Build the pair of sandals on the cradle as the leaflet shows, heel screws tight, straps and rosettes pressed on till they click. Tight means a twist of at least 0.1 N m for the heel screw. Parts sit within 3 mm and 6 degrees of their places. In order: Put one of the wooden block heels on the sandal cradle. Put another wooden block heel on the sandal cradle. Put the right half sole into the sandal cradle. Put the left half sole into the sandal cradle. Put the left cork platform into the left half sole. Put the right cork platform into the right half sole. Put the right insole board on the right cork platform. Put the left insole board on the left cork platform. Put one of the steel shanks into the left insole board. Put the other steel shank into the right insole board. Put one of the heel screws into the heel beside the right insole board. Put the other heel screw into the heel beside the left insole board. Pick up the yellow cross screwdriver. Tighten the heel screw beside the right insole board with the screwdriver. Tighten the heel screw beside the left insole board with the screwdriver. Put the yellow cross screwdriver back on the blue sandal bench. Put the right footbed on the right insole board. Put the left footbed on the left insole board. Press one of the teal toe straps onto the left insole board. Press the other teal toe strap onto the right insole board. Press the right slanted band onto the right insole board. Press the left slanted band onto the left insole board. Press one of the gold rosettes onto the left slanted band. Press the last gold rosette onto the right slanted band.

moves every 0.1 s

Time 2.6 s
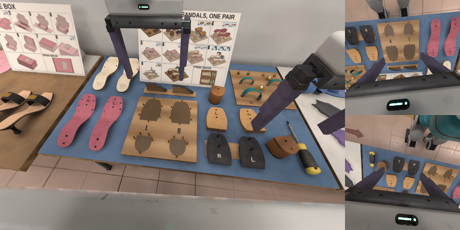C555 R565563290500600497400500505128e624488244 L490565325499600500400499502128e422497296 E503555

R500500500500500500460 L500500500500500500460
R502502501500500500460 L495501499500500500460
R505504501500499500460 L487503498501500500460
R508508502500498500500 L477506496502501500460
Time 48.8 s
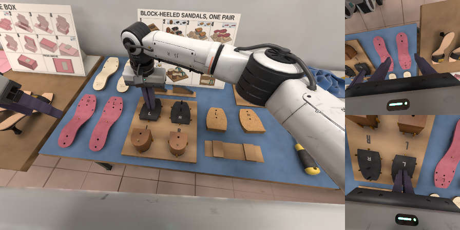C555 R482611341500600497401500511005e546543303 L406587310502596526400499508085e366539232 E503555

R500504500
R500504500
R500504500
R500504500
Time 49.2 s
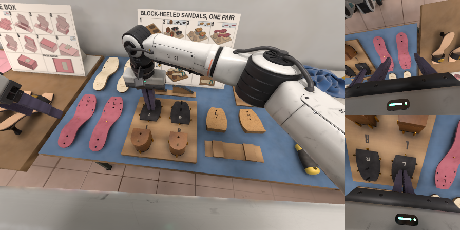C555 R482613341500600497401500511005e546543303 L406587310502596526400499508085e366539232 E503555

R500504500
R500500500
hold
hold
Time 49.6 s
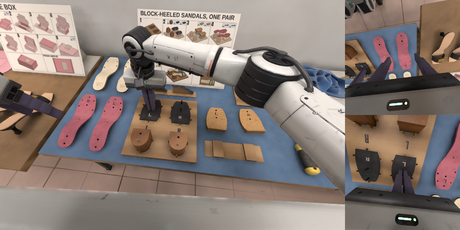C555 R482613341500600497401500511005e546544303 L406587310502596526400499508085e366539232 E503555

hold
hold
hold
R500500500500500500525
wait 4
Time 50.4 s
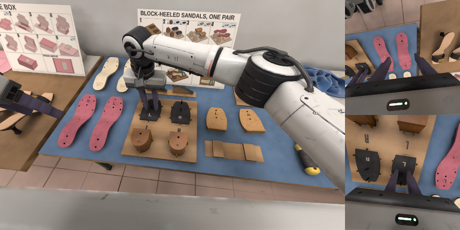C555 R482613341500600497401500511030e546544303 L406587310502596526400499508085e366539232 E503555

hold
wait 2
R500492500500500500540
R501482499500500500540
R507475498500500500540
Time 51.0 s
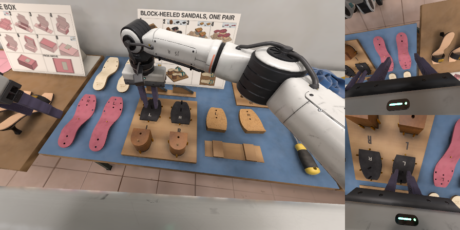C555 R482608340500600497401500511030e547542303 L406587310502596526400499508085e366539232 E503555

R515474497500500500540
R530484495500501500540
R542497492500502500540
R548503490500503500530
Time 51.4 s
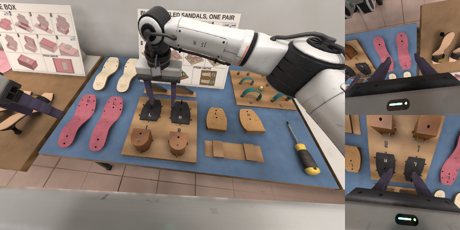C555 R496602338499600498401500513070e561539306 L406587310502596526400499508085e366539232 E503555

R548504489499503500500
R548504489499503500500
R548504489499503499500
R548503490499503499500
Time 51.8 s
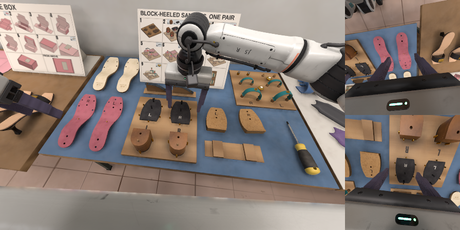C555 R517604334499600498402500517098e583540303 L406587310502596526400500508085e366539232 E503555

R548503490
R548503490499502500500
R548503491499503499500
R547506491499503499500
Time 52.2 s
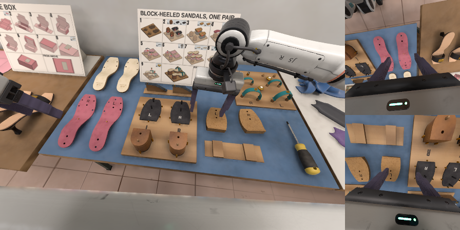C555 R538605330499600498402500521098e602541296 L406587310502596527400500508085e366539232 E503555

R542511490499503500500
R528520493
R512527498
R503525500
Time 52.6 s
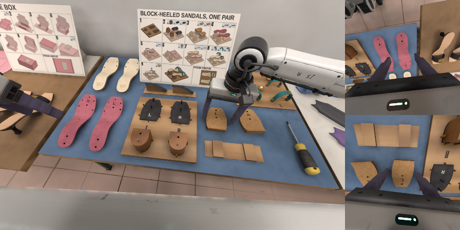C555 R549614328499600497403500523098e612545288 L406587310502596526400499508085e366539232 E503555

R500519500500500499500
R500510500
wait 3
R500499500500500500495
hold
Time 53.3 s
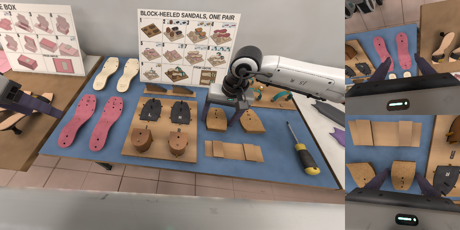C555 R549618328500600497403500523098e612547288 L406587310502596526400499508085e366539232 E503555

hold
hold
hold
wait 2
R500501500500500500495
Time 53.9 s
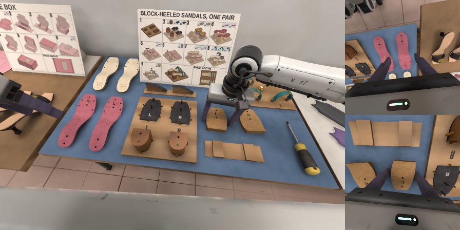C555 R549618328500600497403500523093e612547288 L406587310502596526400499508085e366539232 E503555

hold
R500500500500500500495
hold
R500500500500500500495
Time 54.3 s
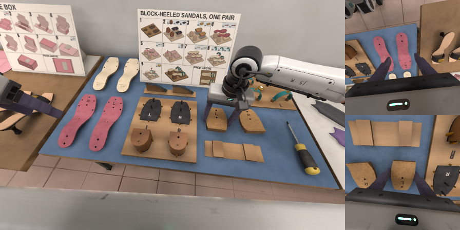C555 R549618328500600497403500523083e612547288 L406587310502596526400499508085e366539232 E503555

hold
R500500500500500500495
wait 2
R499492500
R499483500
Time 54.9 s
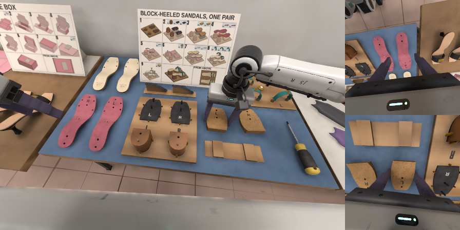C555 R549617328500600497403500523081e612547288 L406587310502596526400499508085e366539232 E503555

R497474500
R494469501
R480474504
R466483506
